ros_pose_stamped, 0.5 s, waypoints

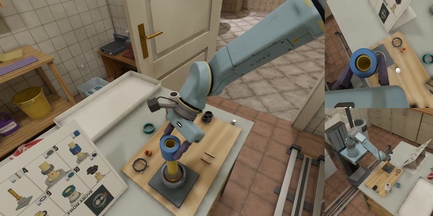R 605 96 221, 24 62 -75, 94 -34 2, 54. Camera 411 306 603, 50 -54 -68, -79 -61 -9
pose: {position: {x: 0.6052, y: 0.0964, z: 0.2206}, orientation: {x: -0.764, y: -0.539, z: -0.295, w: 0.196}}
gripper: {position: 0.0536}

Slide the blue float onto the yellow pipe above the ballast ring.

pose: {position: {x: 0.6069, y: 0.0974, z: 0.1745}, orientation: {x: -0.764, y: -0.539, z: -0.296, w: 0.196}}
gripper: {position: 0.0441}
